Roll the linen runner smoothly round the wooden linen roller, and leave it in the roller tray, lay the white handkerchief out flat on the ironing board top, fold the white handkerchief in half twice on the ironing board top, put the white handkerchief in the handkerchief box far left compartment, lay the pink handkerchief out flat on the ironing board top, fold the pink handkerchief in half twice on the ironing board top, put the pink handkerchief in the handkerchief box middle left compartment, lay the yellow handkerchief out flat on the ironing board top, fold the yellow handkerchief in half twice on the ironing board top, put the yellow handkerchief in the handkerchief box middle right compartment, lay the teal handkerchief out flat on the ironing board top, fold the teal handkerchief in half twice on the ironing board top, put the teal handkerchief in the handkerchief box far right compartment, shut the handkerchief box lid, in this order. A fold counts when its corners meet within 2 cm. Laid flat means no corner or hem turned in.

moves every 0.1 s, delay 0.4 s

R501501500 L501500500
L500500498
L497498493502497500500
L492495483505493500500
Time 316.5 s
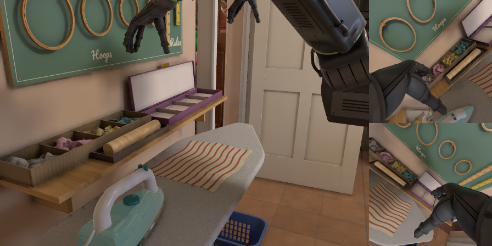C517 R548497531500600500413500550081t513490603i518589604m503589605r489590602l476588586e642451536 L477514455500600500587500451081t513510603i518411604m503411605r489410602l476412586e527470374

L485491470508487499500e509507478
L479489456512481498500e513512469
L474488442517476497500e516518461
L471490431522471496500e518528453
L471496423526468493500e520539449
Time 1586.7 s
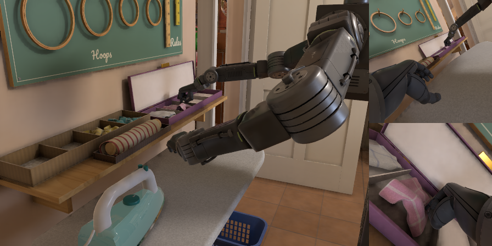C517 R494591618475596509409474532000t518537568i514540605m505537563r492533556l481532551e594541581 L500588462504584555542548423040t512487605i518435606m503434606r489434602l477432592e546528370

R499494500
R500493499
R501493498
R501493496
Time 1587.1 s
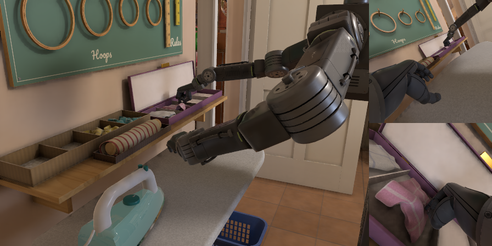C517 R492591618475596509409474532000t518537568i514540605m505537563r492533556l481532551e592540580 L500589462504584555542548423040t512487605i518435606m503434606r489434602l477432592e546528370

R502493495
R503494495
R504494495
R504494495
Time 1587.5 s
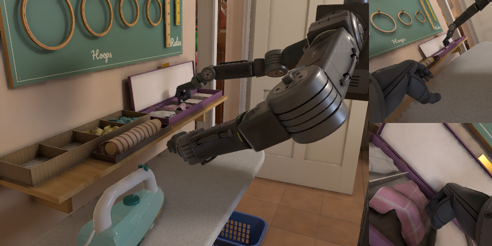C517 R492589618475596509409474532000t518537568i514540605m505537563r492533556l481532551e592539581 L500589462504584555542548423040t512487605i518435606m503434606r489434602l477432592e546528370

R504495494
R504495494
R505495494
R505495494
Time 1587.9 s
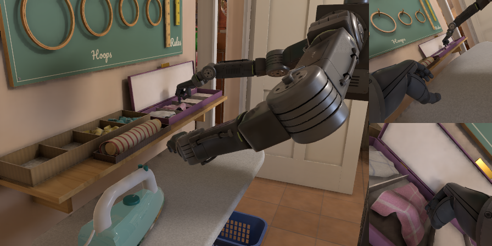C517 R492587617475596509409473532000t518537568i514540605m505537563r492533556l481532551e594539582 L500589462504584555542548423040t512487605i518435606m503434606r489434602l477432592e546528370

R505495494
R504495494
R504495494
R504496494
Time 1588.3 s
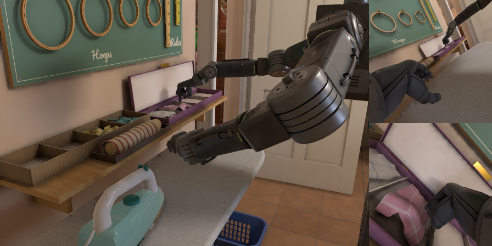C517 R493585615475596509409473532000t518537568i514540605m505537563r492533556l481532551e597540583 L500589462504584555542548423040t512487605i518435606m503434606r489434602l477432592e546528370

R504496494
R504496494
R504496494
R504496495
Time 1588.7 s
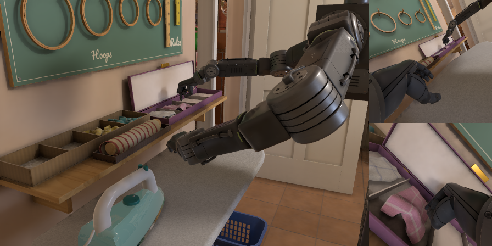C517 R494583613475596509409474532000t518537568i514540605m505537563r492533556l481532551e599540585 L500588462504584555542548423040t512487605i518435606m503434606r489434602l477432592e546528370

R503498497
hold
hold
hold
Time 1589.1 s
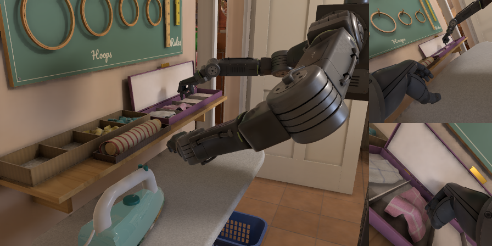C517 R495582611475596509409474532000t518537568i514540605m505537563r492533556l481532551e601540586 L500588462504584555542548423040t512487605i518435606m503434606r489434602l477432592e546528370

R499501498
R498502497500500499500
R496503496499499498500
R496503495
R496503495499499498500
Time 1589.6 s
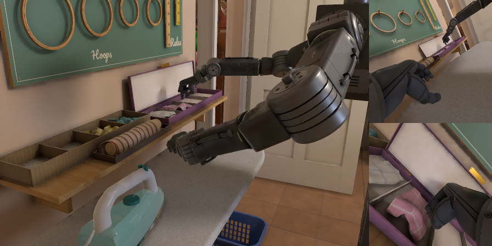C517 R495581611475596509409474532000t518537568i514540605m505537563r492533556l481532551e601540586 L500589462504584555542548423040t512487605i518435606m503434606r489434602l477432592e546528370

R496503495500499498500
R495503495500499498500
R495503495500499498500
R495503495499499498500
